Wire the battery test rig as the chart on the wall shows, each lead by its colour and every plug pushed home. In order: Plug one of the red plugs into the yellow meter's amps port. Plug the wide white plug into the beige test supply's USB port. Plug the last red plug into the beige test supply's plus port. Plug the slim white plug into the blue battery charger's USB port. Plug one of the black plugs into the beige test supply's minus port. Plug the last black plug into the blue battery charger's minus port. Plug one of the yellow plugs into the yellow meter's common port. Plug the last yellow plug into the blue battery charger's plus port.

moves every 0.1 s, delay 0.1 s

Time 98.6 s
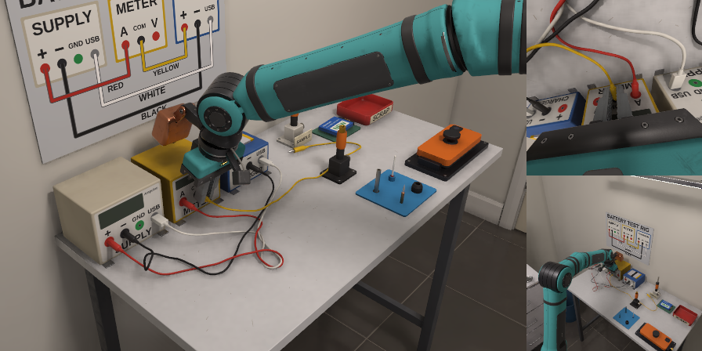C533 R476659474476594523432500426010

hold
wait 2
R499499501500500501514
R499499501500500501511
hold
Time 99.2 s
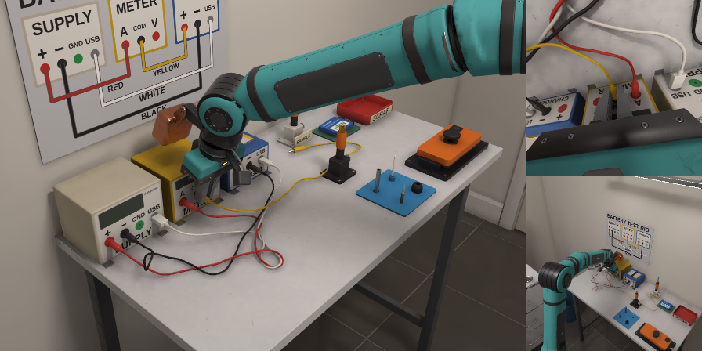C533 R476659474476594523432500426011

R501498500501500501500
R503494499
R504488499
R511481504500495501500
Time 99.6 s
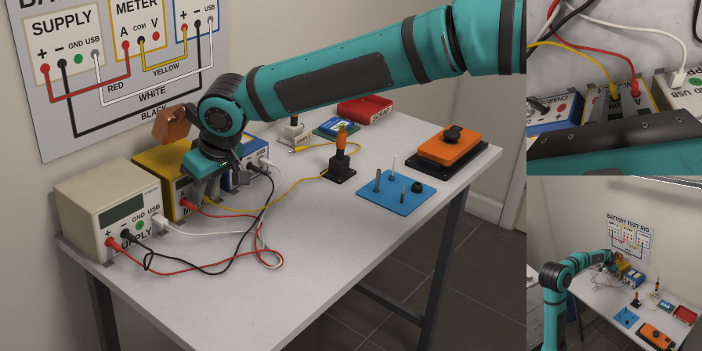C533 R475659475475594523432500426021

R520477514500488501500
R533477530500481501500
R542480546501477501500
R548486557501476501500
